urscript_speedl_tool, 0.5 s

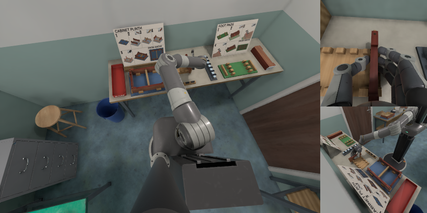R 284 848 836, -13 70 71, 98 -1 19, 18, tips 0 -21 176, 30 19 178, 0 20 178, -30 19 178. Base. Camera 905, 0 93 37, 100 0 0

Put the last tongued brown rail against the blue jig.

speedl(in_tool([0.001, 0.001, 0.000, 0.00, 0.00, 0.00]), a=5)
rq_move(255)
set_thumb([0.000, 0.028, -0.012])
set_index([0.000, -0.012, -0.003])
set_middle([0.000, -0.014, -0.003])
set_ring([0.000, -0.014, -0.004])
set_base([0.000, 0.000, 0.000])
